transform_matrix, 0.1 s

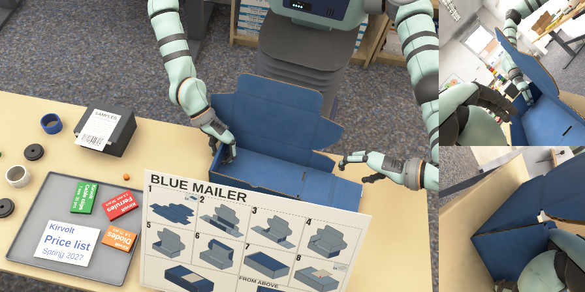R 666 -100 794, 42 10 -90, 3 99 12, 4, tips 13 28 103, 17 44 102, 5 46 100. L 665 213 923, -3 -42 -91, 7 90 -42, 49, tips 12 -9 104, 18 -70 105, 4 -70 105. Base. Camera 1193 69 1717, -52 -17 -84, -34 94 2
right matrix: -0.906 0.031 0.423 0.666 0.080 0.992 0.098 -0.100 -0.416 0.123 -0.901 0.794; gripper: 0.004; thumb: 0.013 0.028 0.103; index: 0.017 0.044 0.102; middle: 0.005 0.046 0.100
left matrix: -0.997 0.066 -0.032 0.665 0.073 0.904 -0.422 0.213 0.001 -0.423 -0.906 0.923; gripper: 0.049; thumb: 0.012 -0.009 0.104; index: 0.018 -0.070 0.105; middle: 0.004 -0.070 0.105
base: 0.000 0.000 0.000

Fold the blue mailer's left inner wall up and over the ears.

right matrix: -0.882 0.015 0.472 0.667 0.070 0.993 0.099 -0.100 -0.467 0.120 -0.876 0.780; gripper: 0.000; thumb: 0.013 0.046 0.096; index: 0.017 0.035 0.098; middle: 0.004 0.039 0.096
left matrix: -0.997 0.065 -0.034 0.667 0.073 0.904 -0.421 0.213 0.003 -0.422 -0.906 0.922; thumb: 0.013 -0.009 0.104; index: 0.017 -0.070 0.105
